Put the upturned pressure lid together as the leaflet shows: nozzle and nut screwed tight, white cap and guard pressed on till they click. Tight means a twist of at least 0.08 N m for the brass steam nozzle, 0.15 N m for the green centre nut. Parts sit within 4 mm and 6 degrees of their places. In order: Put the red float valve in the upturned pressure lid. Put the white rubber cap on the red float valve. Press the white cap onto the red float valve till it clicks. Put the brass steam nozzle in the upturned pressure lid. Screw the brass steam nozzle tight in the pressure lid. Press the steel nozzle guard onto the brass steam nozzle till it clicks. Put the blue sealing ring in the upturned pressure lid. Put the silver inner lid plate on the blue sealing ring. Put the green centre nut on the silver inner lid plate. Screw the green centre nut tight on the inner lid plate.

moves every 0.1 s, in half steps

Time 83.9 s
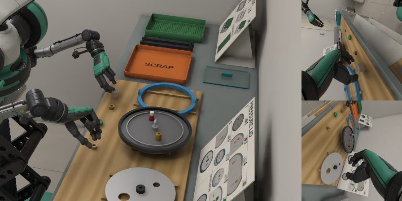C533 R466731549560576475539498592027t515525625i524568625m506568625r490540566l478539560e351706515 L472769689564577490515501599044t515483624i524423626m506424625r490460566l479461560e376765737

L506514500
L511528501502502499500
R500500500 L508530499
L504526499
L502520499e493508490
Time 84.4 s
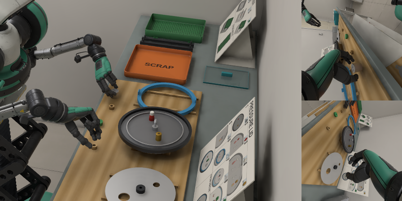C533 R466731549560576475539498592027t515525625i524568625m506568625r490540566l478539560e351706515 L474775689564576490516500599044t515483624i524423626m506424625r490460566l479461560e375765736

L500512500
L500506500
hold
hold
hold
Lt500495500i500506500m500505500
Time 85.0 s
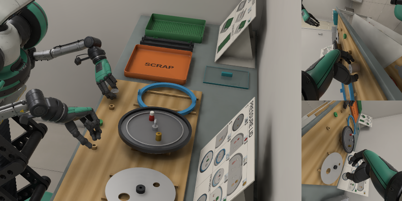C533 R466731549560576475539498592027t515525625i524568625m506568625r490540566l478539560e351706515 L474777689564576490516500599044t515483624i524424626m506424625r490460566l479461560e374766735

hold
Li500506500m500505500
Lt500496500i500506500m500505500
Li500506500m500505500
Lt500497500i500506500m500505500
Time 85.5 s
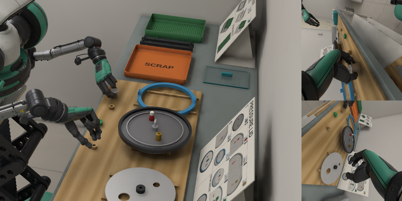C533 R466731549560576475539498592027t515525625i524568625m506568625r490540566l478539560e351706515 L474777689564576490516500599029t515477624i524433626m506432626r490460566l479461560e374766735

Lt500501500i500501500m500505500
Lt500497499i500503499m500501499
Lt501489498i499506498m500503498r500500498l500500498
Lt501482496i499508497m500506497r500500497
Lt502481496i499509498m500507498r500500497l500500497
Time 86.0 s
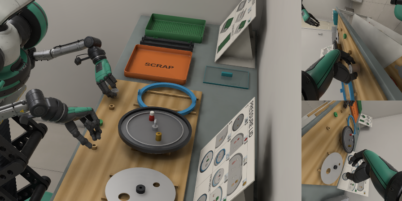C533 R466731549560576475539498592027t515525625i524568625m506568625r490540566l478539560e351706515 L474777689564576490516500599026t515476624i524435625m506434625r490460564l479461558e374766735

Lr500500497
Lt502483496r500500497l501499498
Li498510497m500508497r500500497l501499498
Lr500500497l500499498
hold
Lr500499497l500500498
L505492503
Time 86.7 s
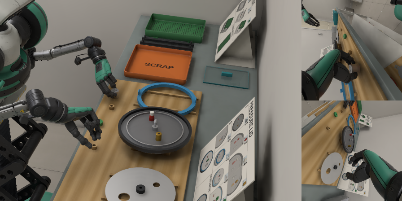C533 R466731549560576475539498592027t515525625i524568625m506568625r490540566l478539560e351706515 L474777689564576490516500599026t515476624i524435626m507434625r490460558l479459553e374766735

L514478506l500499498
L533464506
L555454501r499499499l500499499
L562442484
L554430460499498498500
